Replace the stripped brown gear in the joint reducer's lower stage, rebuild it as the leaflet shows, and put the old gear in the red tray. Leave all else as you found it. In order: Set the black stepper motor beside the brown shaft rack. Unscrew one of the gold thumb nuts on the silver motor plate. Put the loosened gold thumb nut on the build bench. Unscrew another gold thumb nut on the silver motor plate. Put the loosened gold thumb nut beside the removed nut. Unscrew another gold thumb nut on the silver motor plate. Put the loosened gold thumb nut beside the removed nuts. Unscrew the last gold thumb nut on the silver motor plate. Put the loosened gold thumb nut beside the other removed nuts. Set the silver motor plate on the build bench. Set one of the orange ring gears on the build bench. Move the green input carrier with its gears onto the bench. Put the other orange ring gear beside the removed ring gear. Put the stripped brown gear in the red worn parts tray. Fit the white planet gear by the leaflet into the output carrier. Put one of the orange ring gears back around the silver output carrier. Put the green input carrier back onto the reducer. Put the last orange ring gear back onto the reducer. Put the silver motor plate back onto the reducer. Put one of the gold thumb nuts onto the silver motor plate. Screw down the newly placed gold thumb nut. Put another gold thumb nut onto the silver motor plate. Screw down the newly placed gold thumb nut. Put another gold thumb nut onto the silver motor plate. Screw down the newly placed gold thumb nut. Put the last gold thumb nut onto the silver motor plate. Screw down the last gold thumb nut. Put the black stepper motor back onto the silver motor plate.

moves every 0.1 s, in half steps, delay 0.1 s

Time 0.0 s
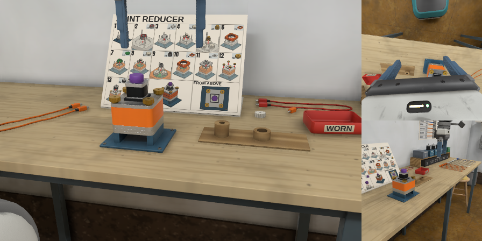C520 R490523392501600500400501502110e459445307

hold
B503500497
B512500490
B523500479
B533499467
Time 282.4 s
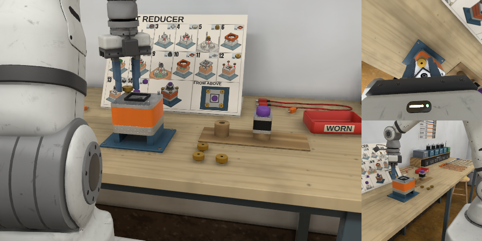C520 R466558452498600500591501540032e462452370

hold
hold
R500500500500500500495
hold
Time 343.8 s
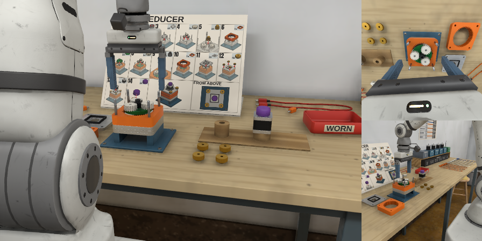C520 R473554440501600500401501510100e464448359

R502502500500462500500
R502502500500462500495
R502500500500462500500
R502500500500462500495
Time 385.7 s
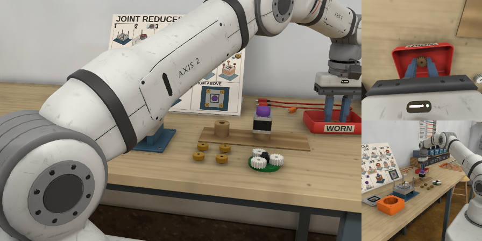C520 R595583454501600499400501509025e528505393

R498504500
R500504500
R500506498
R500500500
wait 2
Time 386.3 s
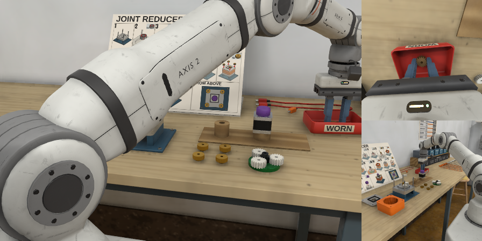C520 R595583454501600499400501509025e528505393

hold
hold
hold
R500500498500500500515
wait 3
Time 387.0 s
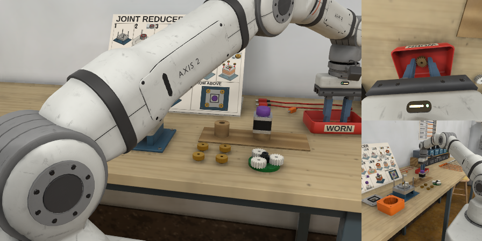C520 R595583454501600499400501509035e528505393

hold
hold
R500484500
R500466500
R496446502
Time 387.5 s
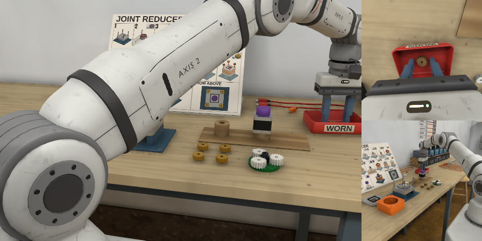C520 R595581454501600499400501509040e528505392

R489440505500498500500
R470448517500490500500
R448464528500484500500
R433482537500482500500
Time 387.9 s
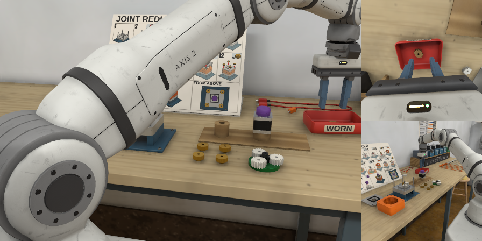C520 R591571456501600500400501504040e526500392

R429494538500480500500
R429500538500478500500
R429500540500478500500
R431498540500478500500
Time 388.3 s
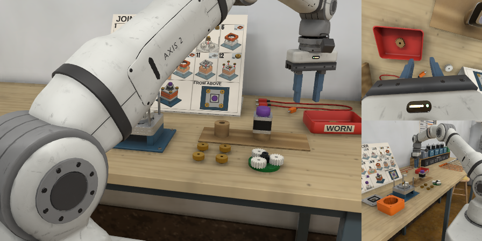C520 R577569464502600500401502490040e518493395

R431500538500480502500
R431502538500480502500
R433506540500480500500
R440522535500484500500
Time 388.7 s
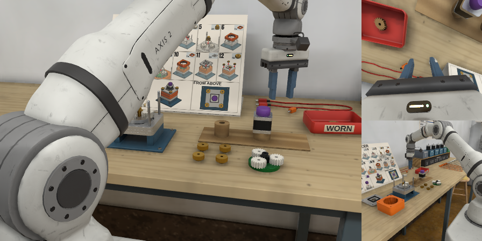C520 R563570472501600500403501475040e511490398

R451540526500492500500
R468544518
R480534512
R491518505
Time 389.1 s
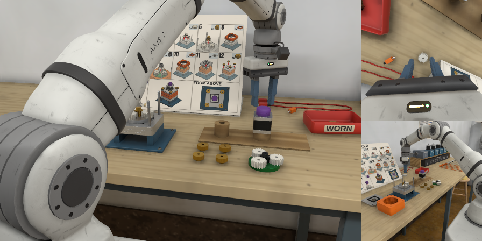C520 R554577477502600500405501470040e506491402

R496508500
hold
hold
R502506500500498500500
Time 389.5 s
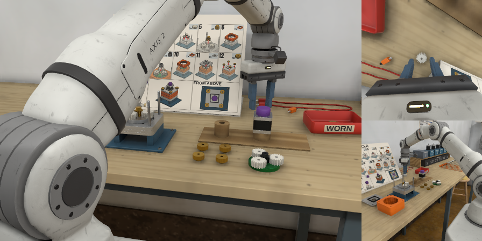C520 R553579478501600500405501470040e506492402

R502512498
R500516498
R498516498
R500518498
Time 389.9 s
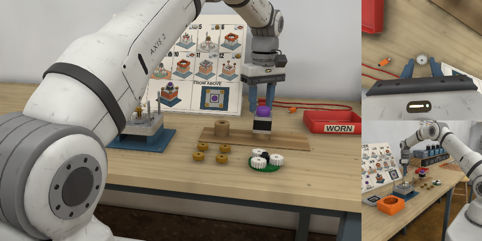C520 R553581477501600500405501469040e506492403

R502518498
hold
R500502500
hold
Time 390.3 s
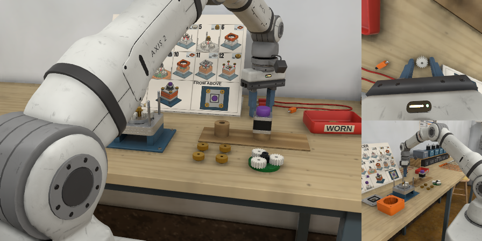C520 R553584477501600500405501469040e507493403

hold
R500500500500500500496
hold
R500500500500500500496
R500498500500500500496
hold
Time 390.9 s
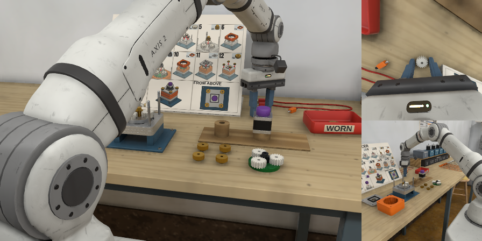C520 R553584477501600500405501469036e507493403

R500498500500500500496
hold
R500500498500500500496
hold
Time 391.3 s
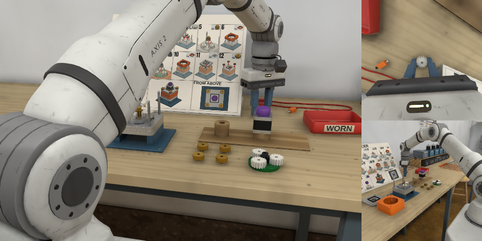C520 R553584477501600500405501469028e506493403

R500500500500500500496
R500500500
R500500500500500500496
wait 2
R500486498
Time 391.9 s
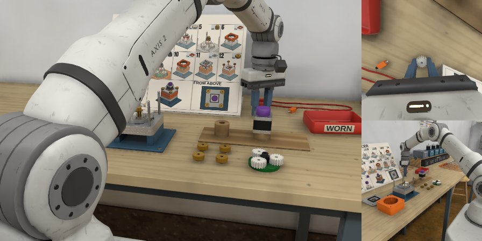C520 R553584477501600500405501469025e507493403

R498468496
R493446489
R486434482
R479424475
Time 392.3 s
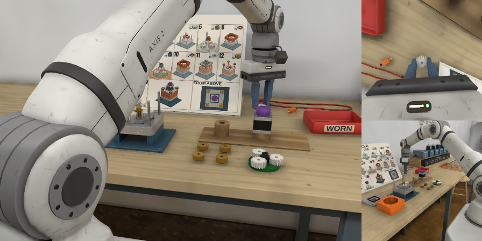C520 R553576476502600500405501469025e506490402

R471418468
R466418462
R462420461
R448434462
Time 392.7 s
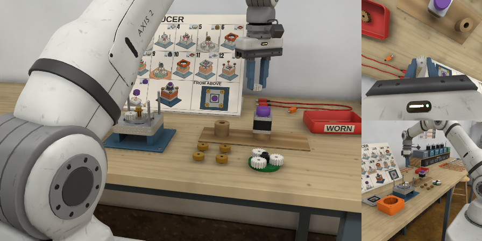C520 R547560469502600500405502469025e500478394

R430450466
R413470468
R409486471500502502500
R406496475
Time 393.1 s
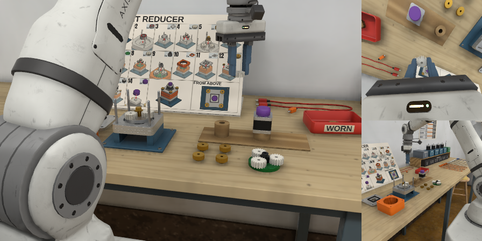C520 R532551462502600500405502469025e491466385

R406498477
R404496477
R404494477
R406492477500502500500
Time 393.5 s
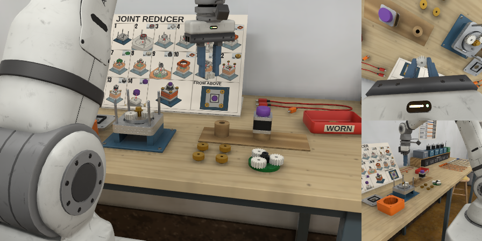C520 R513551457501600500405501470025e481459378

R406492477
R406490477
R408490479
R410496475
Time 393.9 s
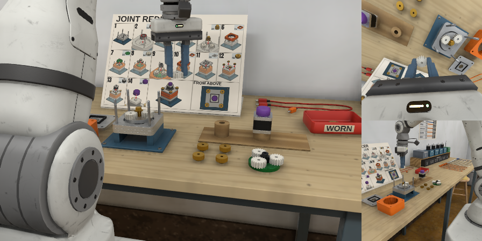C520 R491549452502600500404502471025e470452369

R413504472
R417518470
R425534473
R451556484
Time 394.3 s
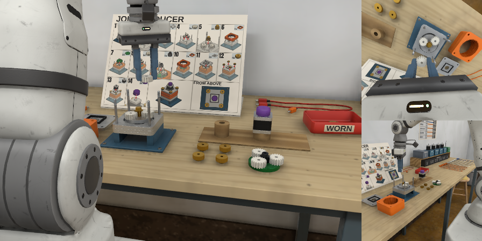C520 R476551447502600500404502471025e465450365

R478566495
R496562500
R500546500
R500524498
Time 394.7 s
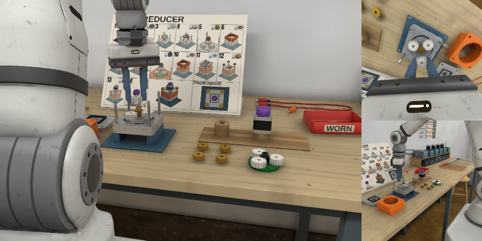C520 R471563446501600500404501471025e464452368

R500508500
hold
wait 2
R502500498
hold
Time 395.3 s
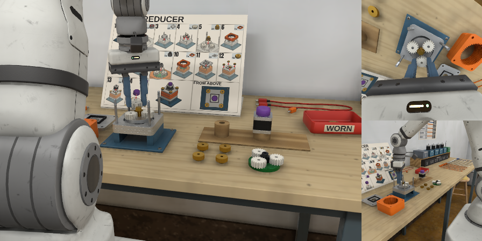C520 R471565446501600500404501471025e464452370

R502502498
hold
hold
hold
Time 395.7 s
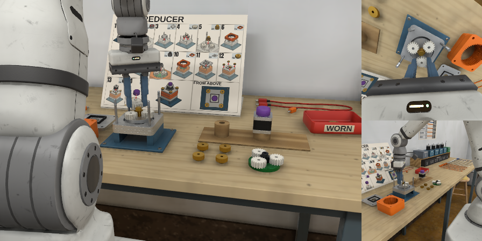C520 R472566445501600500404501471025e464452370

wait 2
R498500500
R498502500
R500504498
R500504498
R500504498
